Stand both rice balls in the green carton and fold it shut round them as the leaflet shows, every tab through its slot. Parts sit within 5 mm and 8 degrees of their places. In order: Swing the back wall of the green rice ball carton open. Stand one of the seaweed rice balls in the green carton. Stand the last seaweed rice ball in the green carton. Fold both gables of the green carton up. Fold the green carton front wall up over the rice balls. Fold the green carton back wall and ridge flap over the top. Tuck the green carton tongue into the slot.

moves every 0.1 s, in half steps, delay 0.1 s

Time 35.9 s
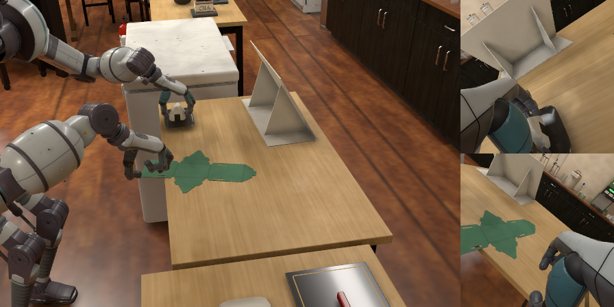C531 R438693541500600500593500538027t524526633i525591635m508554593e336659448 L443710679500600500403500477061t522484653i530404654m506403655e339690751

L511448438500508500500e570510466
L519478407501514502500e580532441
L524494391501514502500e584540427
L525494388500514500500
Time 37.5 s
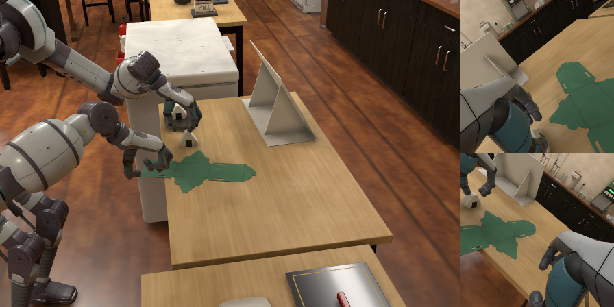C531 R438694541500600500593500538027t524526633i525591635m508554593e336659448 L453703631499600501400499499029t522464651i530417654m506413654e375703718

L503500514500494500500t500515502i500488501m500492501
L504498525500490500500t500517502i500486501m500489501
L507498530500486500500t500513500i500488500m500489500
L509500531500484500500t500512500i500489500m500489500
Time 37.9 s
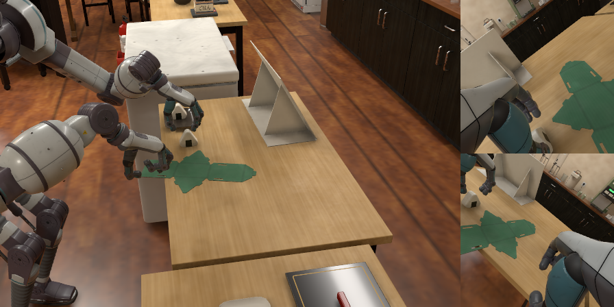C531 R438693541500600500593500538027t524526633i525591635m508554593e336659448 L454703635499600500400499492060t522482654i530402655m506401655e374703719

L509502534502484499500t500511500i500489500m500489500
L506502533502484499500t500509500i500492500m500492500
L506500529500488500500i500495500
L505500518500492500500
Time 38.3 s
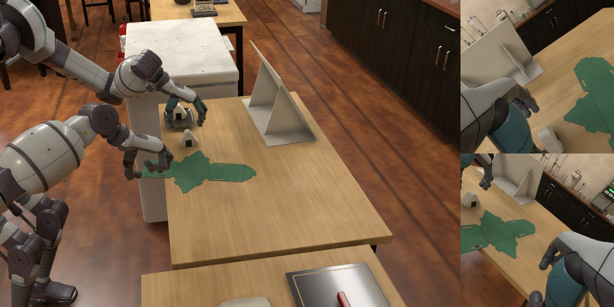C531 R438694541500600500593500538027t524526633i525591635m508554593e336659448 L456703641500600500402500482081t521493654i530391655m506391655e372703720

L502500508m500499500
hold
hold
hold
L503518492
